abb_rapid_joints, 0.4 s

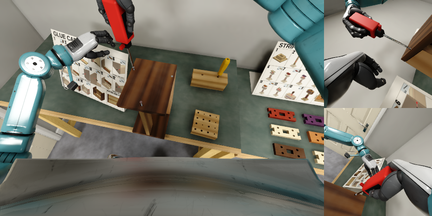R joints 94 5 -71 80 81 -73 12, 464 110 1250, -1 0 -100, 44 90 0, 35, tips 14 19 124, 19 68 125, 5 69 125. L joints 16 32 -5 104 88 -42 -63, 533 196 1121, 63 -42 -65, -32 62 -72, 21, tips 15 -29 124, 21 -64 126, 4 -65 125. Torso joints 439. Base. Head 0 62. Camera 95 0 1476, 47 0 -88, 0 -100 0
T_ROB_R: MoveAbsJ [94.2,4.7,-71.5,80.2,81.3,-72.6,11.7], vmax, fine, tool0;
T_ROB_R: g_MoveTo 35.0;
T_ROB_R: Set_thumb [13.6,18.7,124.0];
T_ROB_R: Set_index [19.4,68.3,125.2];
T_ROB_R: Set_middle [4.7,69.0,125.1];
T_ROB_L: MoveAbsJ [15.8,31.5,-5.4,103.9,88.5,-41.9,-63.5], vmax, fine, tool0;
T_ROB_L: g_MoveTo 20.7;
T_ROB_L: Set_thumb [15.2,-29.0,124.3];
T_ROB_L: Set_index [21.0,-64.5,125.5];
T_ROB_L: Set_middle [4.4,-65.0,125.2];
Set_torso [439.0];
Set_base [0.0,0.0,0.0];
Set_head [0.0,62.1];

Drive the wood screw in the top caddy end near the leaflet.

T_ROB_R: MoveAbsJ [93.8,4.8,-71.9,80.4,80.7,-72.2,12.1], vmax, fine, tool0;
T_ROB_R: g_MoveTo 19.9;
T_ROB_R: Set_thumb [21.7,65.7,104.0];
T_ROB_R: Set_index [20.1,36.0,111.4];
T_ROB_R: Set_middle [5.0,49.1,116.5];
T_ROB_L: MoveAbsJ [15.9,31.5,-5.5,103.7,88.5,-41.9,-63.5], vmax, fine, tool0;
T_ROB_L: g_MoveTo 21.2;
T_ROB_L: Set_thumb [14.8,-28.3,124.7];
T_ROB_L: Set_index [21.0,-64.4,125.6];
T_ROB_L: Set_middle [4.5,-64.8,125.2];
Set_base [0.0,0.1,0.0];
